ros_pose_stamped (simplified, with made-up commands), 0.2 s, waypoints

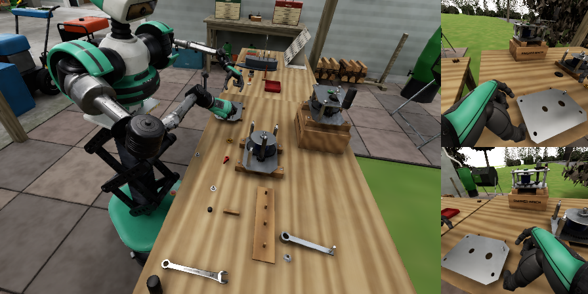R 385 190 929, -11 63 -77, 98 17 0, 42, tips 15 8 119, 15 86 121, 7 44 74, -10 40 66, -21 39 59. L 342 456 928, 11 -63 -77, -98 -17 0, 42, tips 15 -8 121, 15 -87 123, 6 -44 74, -10 -40 66, -21 -39 59. Base. Camera 662 -687 1447, -24 74 -62, 93 35 5
right_pose: {position: {x: 0.3846, y: 0.1901, z: 0.9285}, orientation: {x: -0.604, y: -0.720, z: -0.220, w: 0.261}}
right_gripper: {position: 0.0418}
right_thumb: {thumb_x: 0.0152, thumb_y: 0.0080, thumb_z: 0.1190}
right_index: {index_x: 0.0148, index_y: 0.0858, index_z: 0.1206}
right_middle: {middle_x: 0.0066, middle_y: 0.0439, middle_z: 0.0744}
right_ring: {ring_x: -0.0097, ring_y: 0.0400, ring_z: 0.0661}
right_little: {little_x: -0.0211, little_y: 0.0388, little_z: 0.0592}
left_pose: {position: {x: 0.3415, y: 0.4563, z: 0.9283}, orientation: {x: 0.720, y: -0.604, z: 0.262, w: 0.220}}
left_gripper: {position: 0.0422}
left_thumb: {thumb_x: 0.0152, thumb_y: -0.0080, thumb_z: 0.1210}
left_index: {index_x: 0.0149, index_y: -0.0865, index_z: 0.1234}
left_middle: {middle_x: 0.0062, middle_y: -0.0438, middle_z: 0.0740}
left_ring: {ring_x: -0.0100, ring_y: -0.0404, ring_z: 0.0657}
left_little: {little_x: -0.0213, little_y: -0.0392, little_z: 0.0592}
base: {forward: 0.0000, left: 0.0000, turn_left: 0.000}

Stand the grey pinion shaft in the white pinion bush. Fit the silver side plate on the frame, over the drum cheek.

right_pose: {position: {x: 0.3840, y: 0.1933, z: 0.9162}, orientation: {x: -0.604, y: -0.720, z: -0.220, w: 0.261}}
right_gripper: {position: 0.0403}
right_thumb: {thumb_x: 0.0152, thumb_y: 0.0070, thumb_z: 0.1190}
right_index: {index_x: 0.0148, index_y: 0.0838, index_z: 0.1156}
right_middle: {middle_x: 0.0056, middle_y: 0.0439, middle_z: 0.0744}
right_ring: {ring_x: -0.0107, ring_y: 0.0400, ring_z: 0.0661}
right_little: {little_x: -0.0211, little_y: 0.0388, little_z: 0.0602}
left_pose: {position: {x: 0.3418, y: 0.4542, z: 0.9160}, orientation: {x: 0.720, y: -0.604, z: 0.262, w: 0.219}}
left_gripper: {position: 0.0396}
left_thumb: {thumb_x: 0.0153, thumb_y: -0.0110, thumb_z: 0.1190}
left_index: {index_x: 0.0149, index_y: -0.0845, index_z: 0.1234}
left_middle: {middle_x: 0.0062, middle_y: -0.0437, middle_z: 0.0735}
left_ring: {ring_x: -0.0099, ring_y: -0.0394, ring_z: 0.0657}
left_little: {little_x: -0.0203, little_y: -0.0392, little_z: 0.0594}
base: {forward: 0.0001, left: 0.0000, turn_left: 0.000}
